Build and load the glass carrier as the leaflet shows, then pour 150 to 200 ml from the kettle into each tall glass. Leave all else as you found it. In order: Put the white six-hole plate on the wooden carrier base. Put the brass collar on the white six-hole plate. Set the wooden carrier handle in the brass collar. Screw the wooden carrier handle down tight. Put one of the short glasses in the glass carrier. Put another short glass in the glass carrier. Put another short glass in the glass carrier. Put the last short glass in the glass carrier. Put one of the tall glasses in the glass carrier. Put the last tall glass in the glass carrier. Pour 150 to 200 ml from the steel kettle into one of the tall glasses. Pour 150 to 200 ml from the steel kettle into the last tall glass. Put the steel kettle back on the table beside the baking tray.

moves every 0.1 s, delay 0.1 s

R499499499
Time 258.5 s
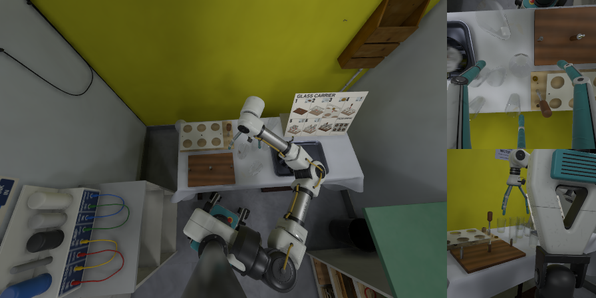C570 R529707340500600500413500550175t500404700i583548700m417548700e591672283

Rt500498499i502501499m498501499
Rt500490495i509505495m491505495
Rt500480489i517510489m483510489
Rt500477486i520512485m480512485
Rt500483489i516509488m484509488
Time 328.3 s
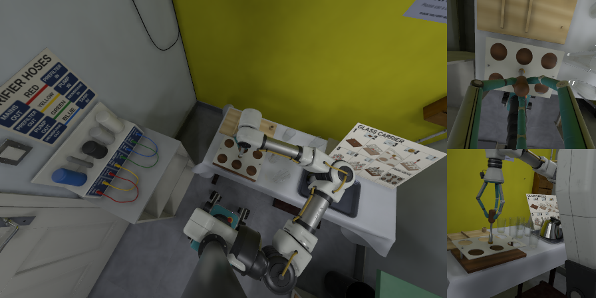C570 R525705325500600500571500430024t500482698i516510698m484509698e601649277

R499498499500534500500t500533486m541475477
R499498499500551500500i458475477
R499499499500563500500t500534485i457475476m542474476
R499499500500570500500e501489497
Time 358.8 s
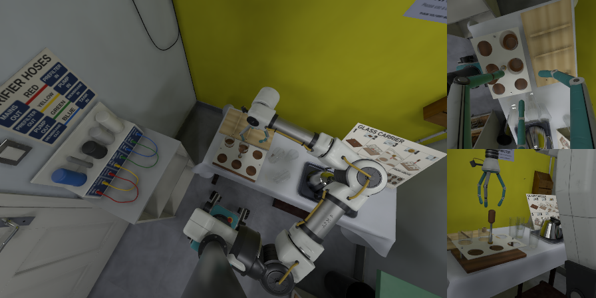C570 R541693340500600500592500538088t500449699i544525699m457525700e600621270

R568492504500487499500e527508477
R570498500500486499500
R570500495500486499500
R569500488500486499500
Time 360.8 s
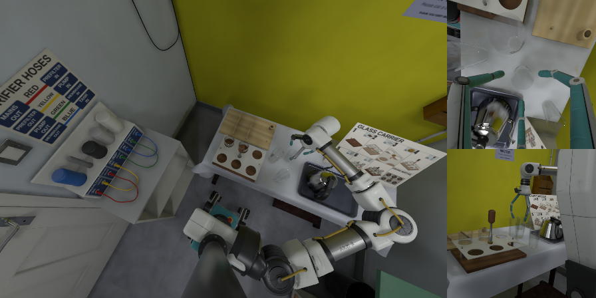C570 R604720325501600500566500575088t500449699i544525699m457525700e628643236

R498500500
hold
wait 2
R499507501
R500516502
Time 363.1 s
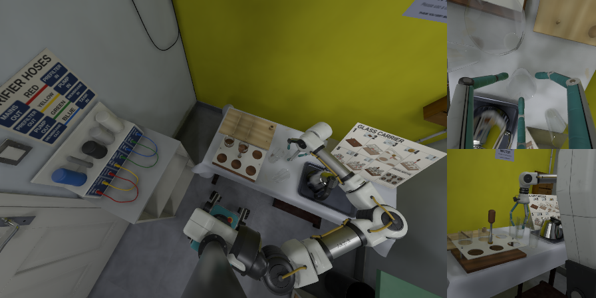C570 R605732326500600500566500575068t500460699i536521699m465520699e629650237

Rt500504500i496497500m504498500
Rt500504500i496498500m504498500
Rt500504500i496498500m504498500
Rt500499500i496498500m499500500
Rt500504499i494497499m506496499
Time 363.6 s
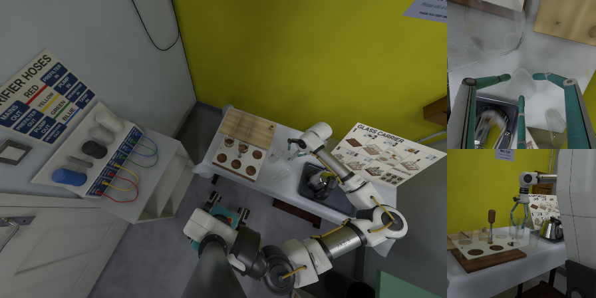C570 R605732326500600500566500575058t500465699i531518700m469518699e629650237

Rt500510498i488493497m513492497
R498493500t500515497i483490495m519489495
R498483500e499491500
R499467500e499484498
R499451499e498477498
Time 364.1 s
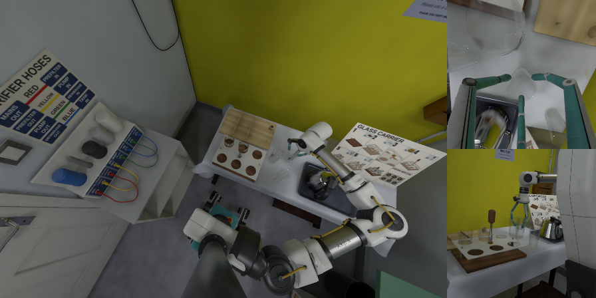C570 R604731326500600500566500575055t500466699i529517699m469518699e628649237

R499440499
R498434499
R494432497
R489432493499499500500
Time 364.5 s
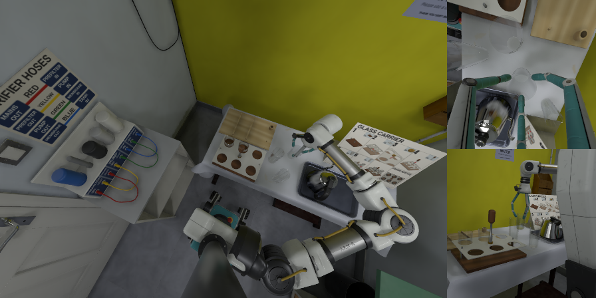C570 R605712326500600500567500575055t500466699i529517699m470518699e627639236

R479437485499498500500e496473495
R468444476
R457457466500497500500
R449471460500497500500e501483482
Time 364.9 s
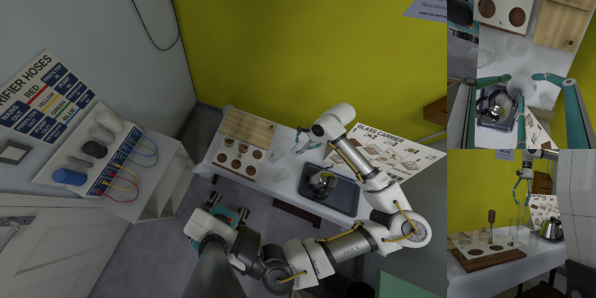C570 R598693321500600500565500576055t500466699i529516699m469518699e627631234

R444485457499496500500
R440492458499496500500
R436496462499496501500
R431498468499496501500
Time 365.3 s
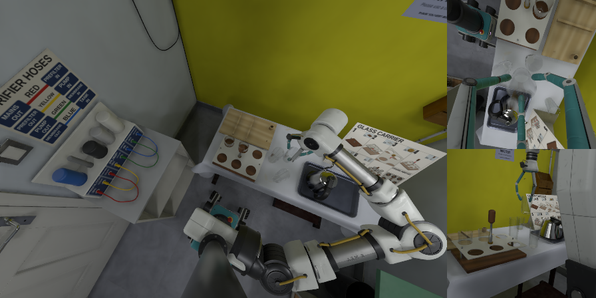C570 R580687308501600500562499579055t500466699i529516699m469518699e626627231

R427499478500496501500e486483520
R425499489500496500500
R425498500499496500500
R426497510499496501500i483492496
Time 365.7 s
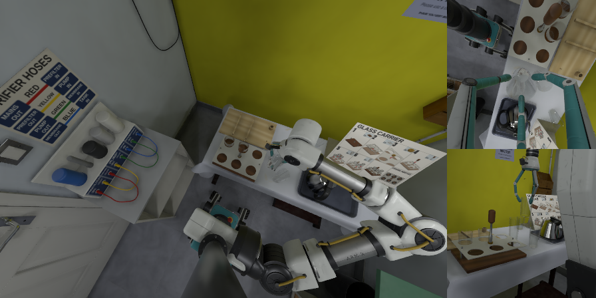C570 R557687302501600500558499581055t500467699i529516699m469518699e620620240

R428500517499496501500
R431505520500496501500
R436514520e463496547
R444524520501497501500e467503542
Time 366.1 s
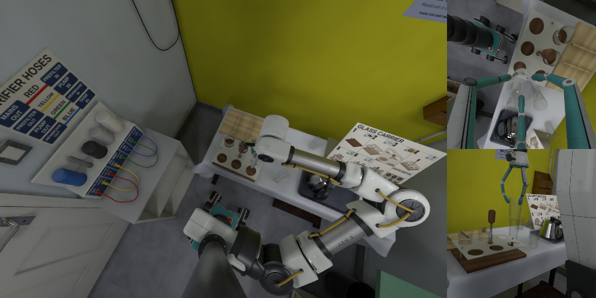C570 R535688307501600499555500584055t500467699i529517699m469518699e608616258

R454534517
R466542513500498501500
R478546508
R488547504
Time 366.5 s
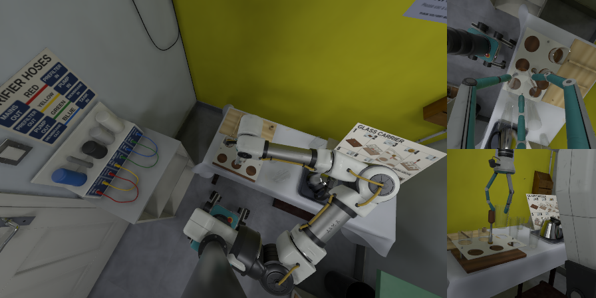C570 R522697312500600499553501585055t500467699i529517699m469518699e601618267

R494541501501499500500
R497529500
R498517500
R499508499
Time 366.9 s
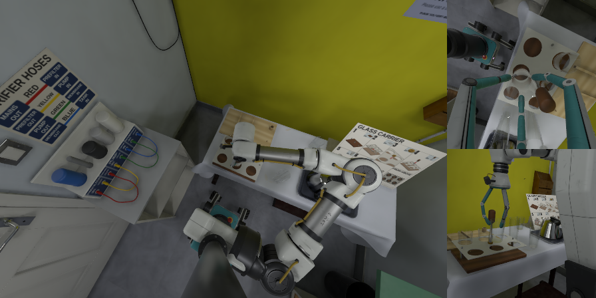C570 R519711313500600499552501585055t500467699i529517699m469518699e600625272

R499503499
hold
hold
hold
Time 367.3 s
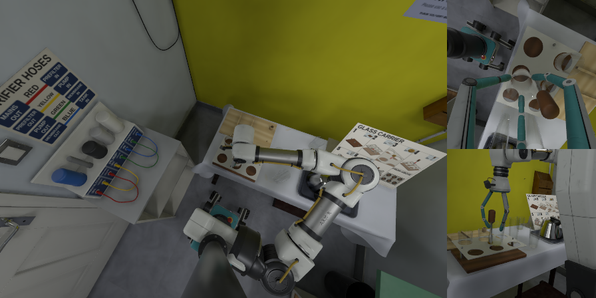C570 R519713313500600500552500585055t500467699i529517699m469518699e600627272

R497505498
R496512497
R495521497
R496526499m519490496e498512506
R497527500
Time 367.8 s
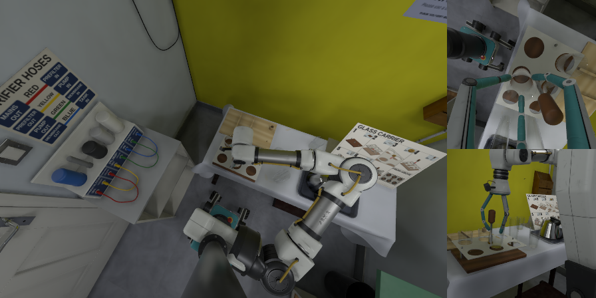C570 R519718313500600500552500586055t500467699i529517699m469518699e599630274

R498524500
R499520499
R499515499
R499511499
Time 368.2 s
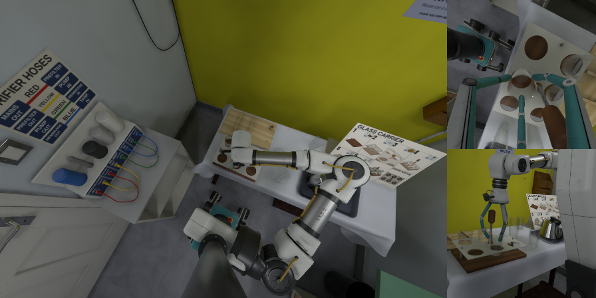C570 R519726313500600499552500585055t500467699i529517699m469518699e599633275

R498507499
R498504499
hold
R498500500
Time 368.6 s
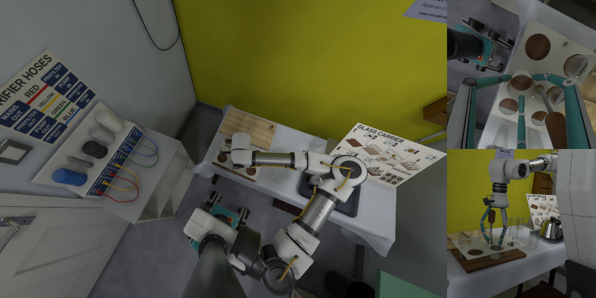C570 R519729313500600500552500585055t500467699i529517699m469518699e599635276

hold
R499500500
hold
Rt500506499i491495498m510495498
Rt500501500i499500500m500500501
Rt500499500i501500500m499500500
R499499500t500498500i501501500m499501500
R499493499t500498500i501501500m499501500
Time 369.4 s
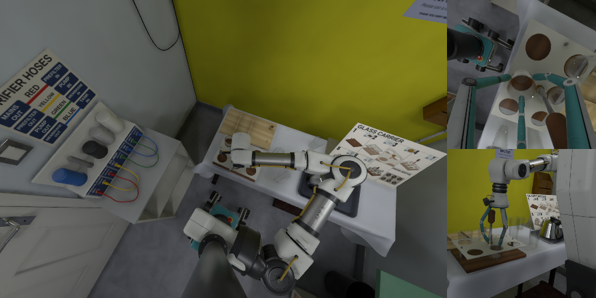C570 R519729313500600500552500585059t500465699i531518699m467519700e599635276

R499482499t500497500i502501500m498501500
R500467499t500491500i508504500m493504500
R500453499t500486501i512506500m489506500
R501442500
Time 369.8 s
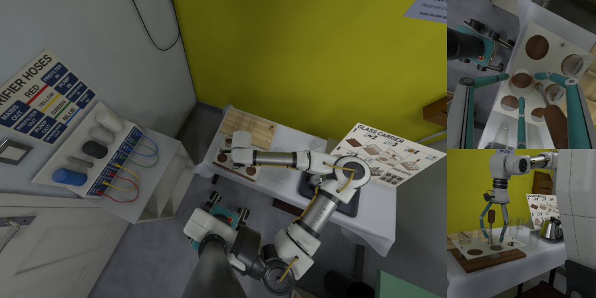C570 R519721313500600500552500585077t500455699i538522699m461523700e600630274

R502436501m496502500e500467485
R508434502500499500500
R518436504500497500500
R532443507500495500500
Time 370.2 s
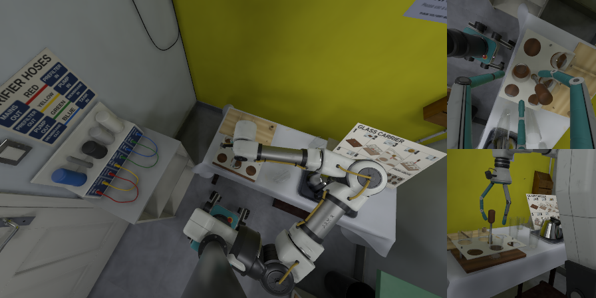C570 R521703313500600500551500586087t500450700i543525699m457525700e600622270

R546454511499493500500
R556468515499491499500
R563482517499490499500
R566491518500490499500e528514474
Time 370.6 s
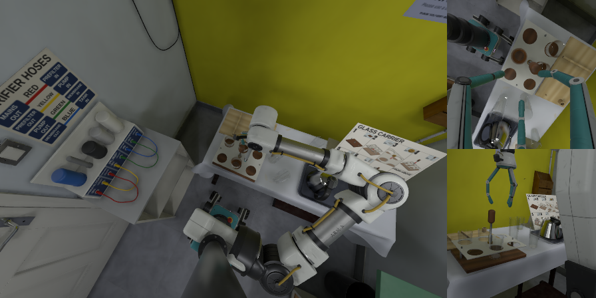C570 R535688317499600500544500590087t500450700i543525699m457525700e606618261

R569496518500490499500e527517475
R570498518500489499500e525517475
R570499518500489499500e522518478
R570499519500489499500e518517482
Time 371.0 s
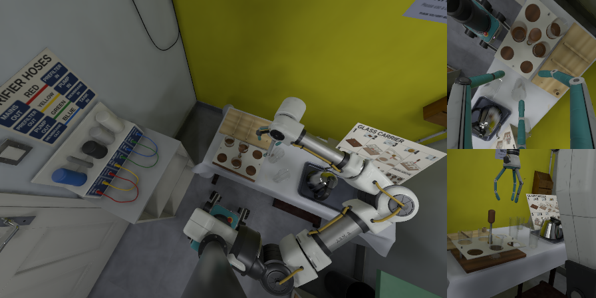C570 R558687323500600500533500594087t500450700i543525699m457525700e615623253

R571499518500489499500e516515482
R571500517500489499500e514515486
R571499517501489499500e511513487
R570499518501489499500e508512492
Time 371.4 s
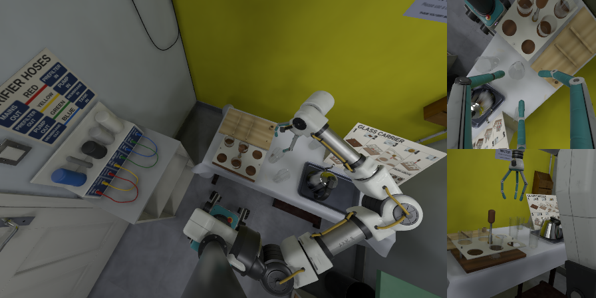C570 R581687329499600500522501598087t500450700i543525699m457525700e620628247

R569500519500489499500e505511497
R569500519500489499500e502511503
R568500518500489499500e500509505
R568499518501489499500e498508509
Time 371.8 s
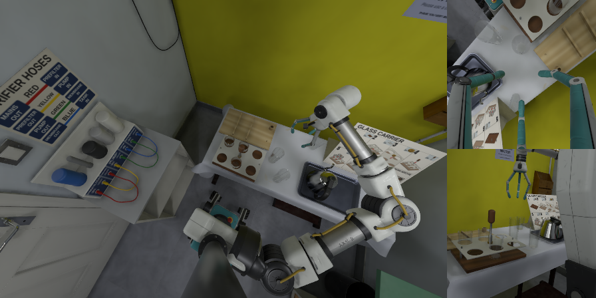C570 R606688335499600499508501600087t500450700i543525699m457525700e622632246

R569498519501490499500e494506515
R568501519501490499500e491506519
R567505519500490498500
R562513516500490498500
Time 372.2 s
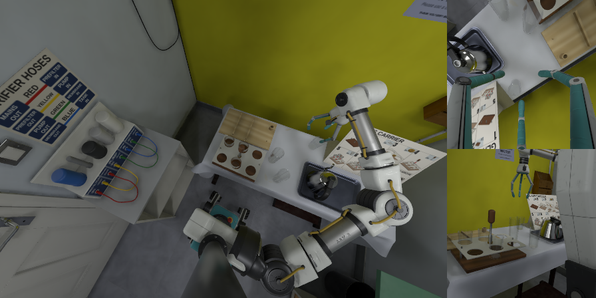C570 R629688342499600500496500600087t500450700i543525699m457525700e619634252

R554523514500491498500
R544534511501493499500
R532542509501495499500
R521547506501496499500
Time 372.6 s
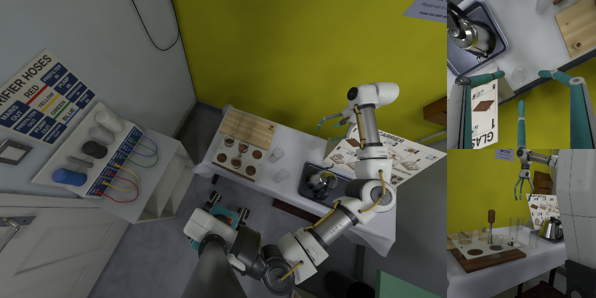C570 R644696345499600500488500599087t500450700i543525699m457525700e616638258

R512548504e499523507
R505548502
R501546501
R499538500
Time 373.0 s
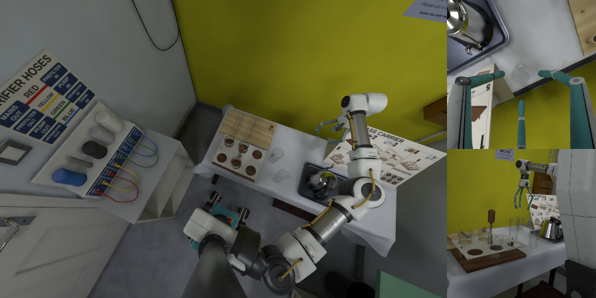C570 R649712347500600500485500599087t500450700i543525699m457525700e616645260

R498527499
R498515499
R498507499
R498503499
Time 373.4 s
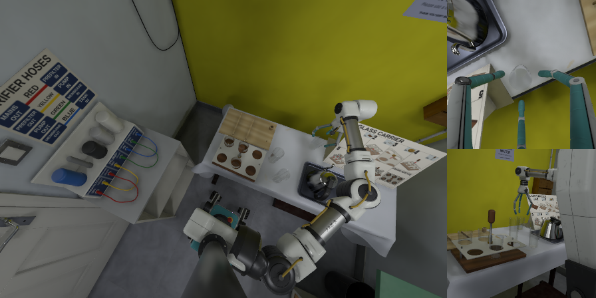C570 R649721347500600500485500599087t500450700i543525699m457525700e617650259

hold
hold
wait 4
R497498498
hold
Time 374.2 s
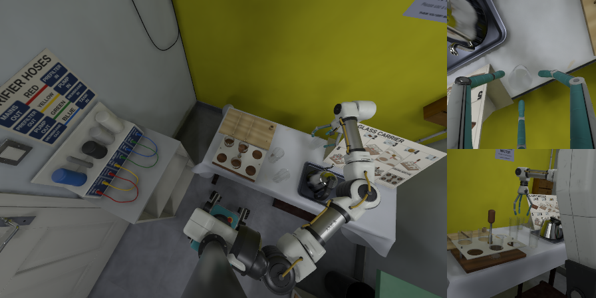C570 R649722347500600500485500599087t500450700i543525699m457525700e617651259

hold
hold
hold
R500507498
R501516497
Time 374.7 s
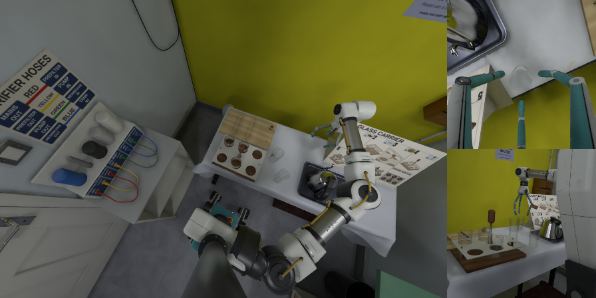C570 R648722347500600500485500599087t500450700i543525699m457525700e617651259

R501525497
R500526498500500499500
R499521499
R499513499
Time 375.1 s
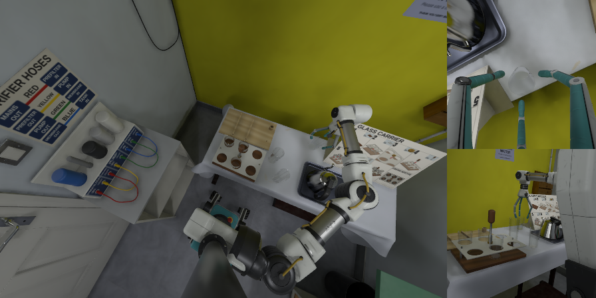C570 R649729346500600500485500599087t500450700i543525699m457525700e618655258

R499506500
hold
R498500500
R498499499
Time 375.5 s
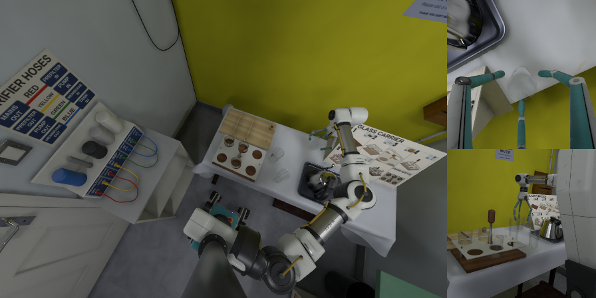C570 R649732346501600500485500599087t500450700i543525699m457525700e618656259

hold
hold
Rt500505500i496498500m504497500
hold
Rt500505500i496498500m504498500
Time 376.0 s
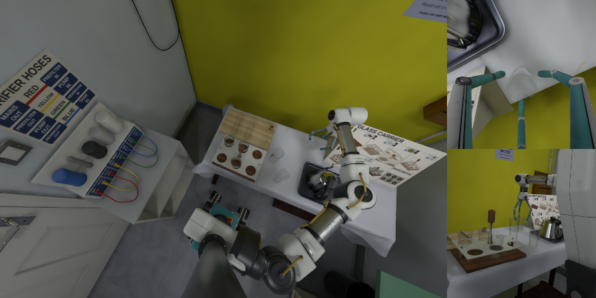C570 R649732346501600500485500599082t500453700i542524699m459524700e618656258

Rt500505500i496498500m504498500
Rt500505500i496498500m505498500
Rt500505500i496498500m504497500
Rt500505500i496498500m505497500
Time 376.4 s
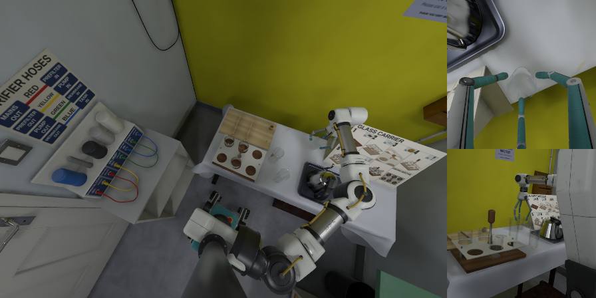C570 R649732346501600500485500599070t500459700i537521699m464521700e618656258

Rt500506500i496498500m505497500
Rt500506500i496497500m505497500
Rt500506500i496497500m505497500
Rt500501499i500499500m505497499
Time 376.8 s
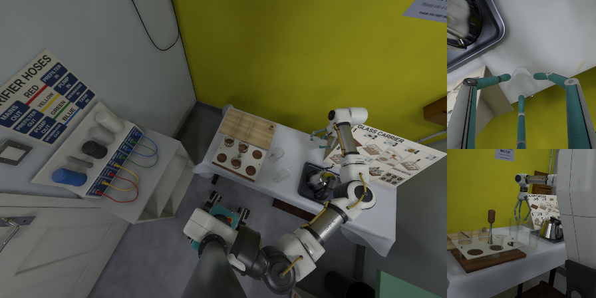C570 R649732346501600500485500599059t500466700i533519699m469518700e618656258

Rt500505498i495497499m505497498
Rt500510498i488493498m511493497
Rt500516497i481490496m517490496
Ri481489496m518489496
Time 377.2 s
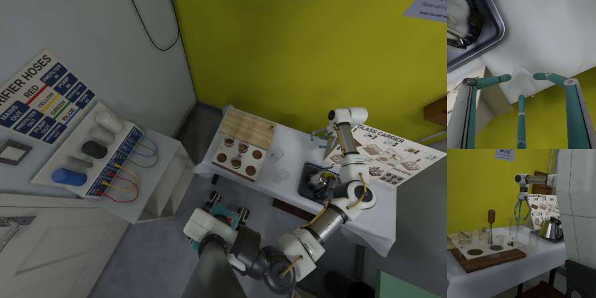C570 R649732346501600500485500599056t500467699i531519699m471517699e618656258

hold
R498492499
R498482499e497491504
R497466499e497484504
R497450499e496478505
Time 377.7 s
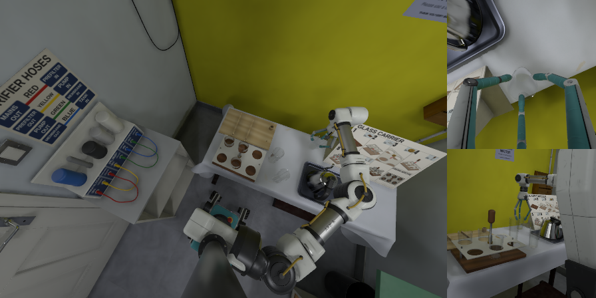C570 R649730346500600500485500599056t500467699i531519699m471517699e618654258

R497439499e493473507
R498433499
R497430499
R497430499
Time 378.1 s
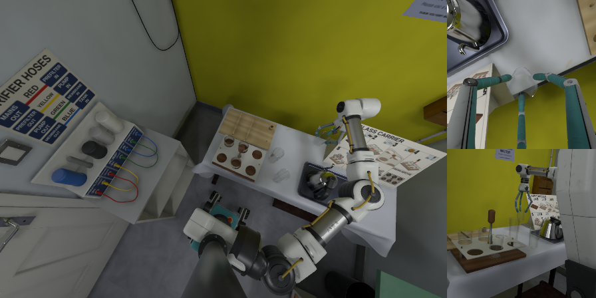C570 R649711346501600500486500599056t500467699i531519699m471517699e616644259

R495431499
R492432499i483488495
R482434497e483468511
R470439494e491470500
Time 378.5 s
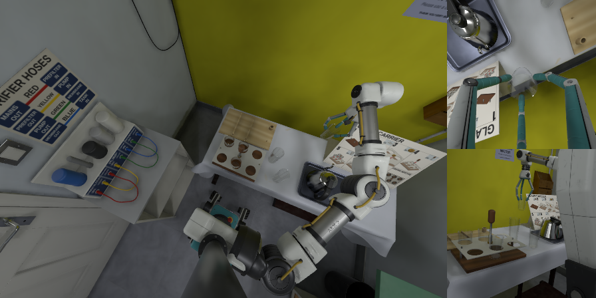C570 R648692347500600500485500599056t500467699i531519699m471517699e613637262

R456449490500501500500e502475488
R444462488e509483482
R435476488e511490480
R429487488499501500500e508489482
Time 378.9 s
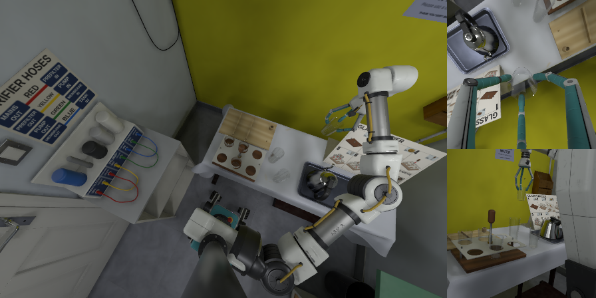C570 R637675345501600500486500599055t500467699i531518699m471517699e612628258

R425493488e505486482
R424497487499502501500e502486488
R424498487e500488491
R425499486e498490496
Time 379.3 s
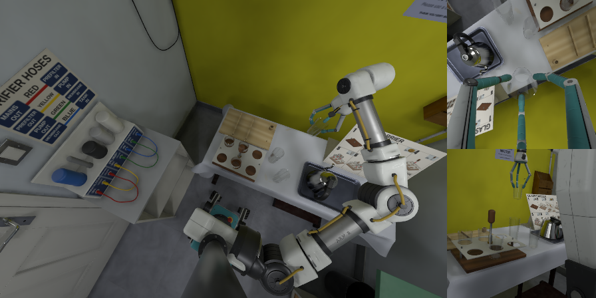C570 R611672341501600500488500599055t500467699i531518699m471517699e615623252

R425499487500501501500
R423499486500501501500
R422498485500501501500
R423499485500501501500
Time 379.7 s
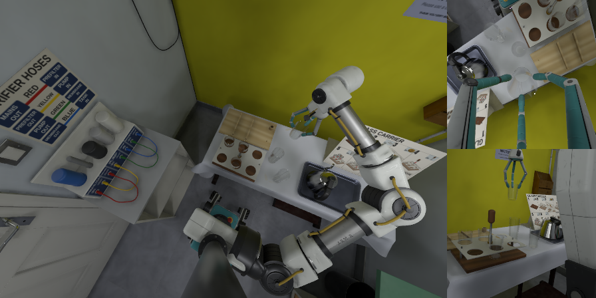C570 R590672338501600500489500599055t500467699i531518699m471517699e614620251

R424500485e486489512
R425499485500502501500e484487512
R425498485e481487515
R424499486t500514497m517488495e478488518
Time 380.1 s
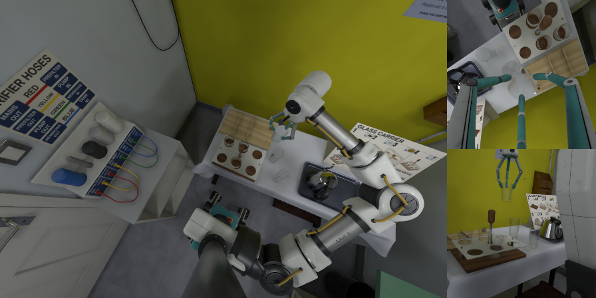C570 R566672334501600500490500599055t500467699i531518699m471517699e609616255

R424499487e474488521
R424499488499501500500e470486522
R424499488e467487523
R424501488500501500500e465486522
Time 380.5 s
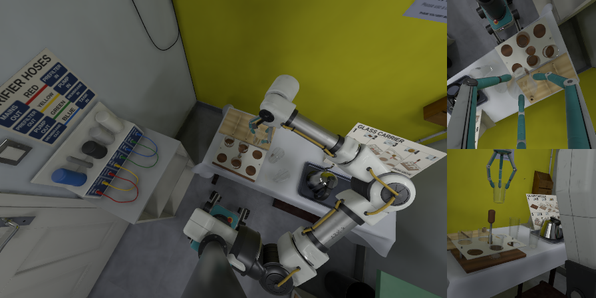C570 R542672330501600500491500600055t500467699i531518699m471517699e601611261

R426504488500501501500
R428506489500502501500
R432512489e464501526
R438520490e469507525
